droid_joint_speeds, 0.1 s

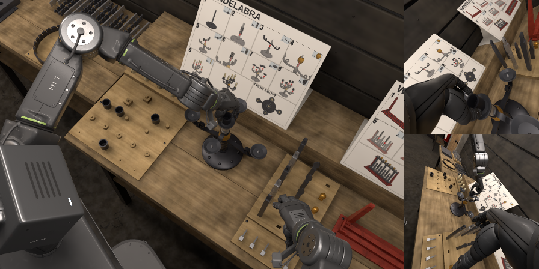R joints -40 118 44 110 130 -51 -35, 472 -226 324, 0 0 -100, 44 90 0, 81, tips 13 -10 103, 18 89 104, 3 89 105, -11 90 102, -24 88 86. L joints 114 33 -125 102 68 -48 73, 584 115 224, 0 1 -100, -99 14 0, 14, tips 12 -22 104, 14 -58 106, 6 -38 53, -8 -36 47, -19 -35 43. Torso joints 786. Base. Camera 188 -290 1190, 28 37 -89, 80 -59 1

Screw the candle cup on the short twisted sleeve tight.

[0.01, -0.01, 0.00, 0.01, 0.00, 0.00, 0.00, 0.00, 0.000, 0.000, 0.000, 0.000, 0.000, 0.000, 0.000, 0.000, 0.000, 0.000, 0.000, 0.000, 0.000, 0.000, 0.000, -0.16, 0.19, 0.16, -0.29, 1.08, 0.54, -2.25, 1.00, 0.002, -0.023, -0.010, 0.008, 0.026, -0.010, 0.000, 0.000, 0.000, 0.000, 0.000, 0.000, 0.000, 0.000, 0.000, 0.000, 0.000, 0.000, 0.00]
